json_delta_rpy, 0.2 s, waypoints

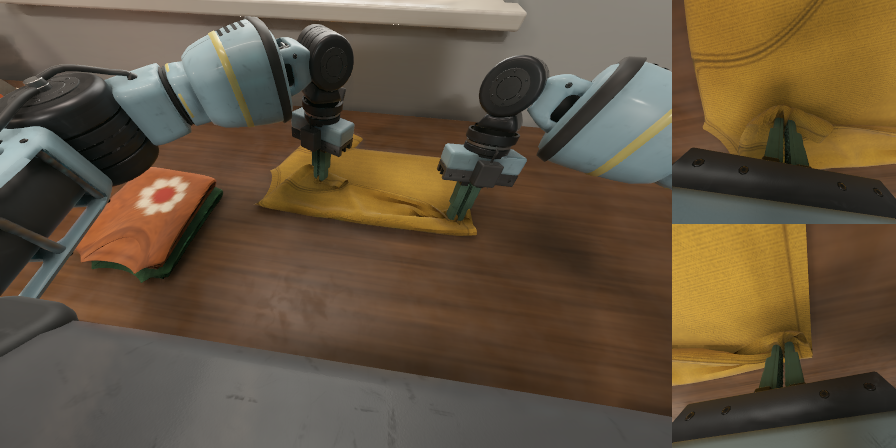R 521 -185 765, -34 1 -94, -1 -100 0, 5. L 592 93 764, -13 6 -99, -44 -90 1, 5. Base. Head 8 57. Camera 237 10 1115, 54 8 -84, 14 -99 0

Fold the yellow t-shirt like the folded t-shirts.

{"right": {"position": {"x": -1.2, "y": -0.2, "z": 1.0}, "rotation": {"roll": 0.0, "pitch": -0.8, "yaw": 0.0}, "grip": 0.06}, "left": {"position": {"x": -2.7, "y": -0.4, "z": 2.5}, "rotation": {"roll": 0.0, "pitch": -0.1, "yaw": 0.0}, "grip": 0.06}, "base": {"forward": 0.1, "left": -0.3, "turn_left": 0.0}, "head": {"pan": -0.1, "tilt": 0.0}}
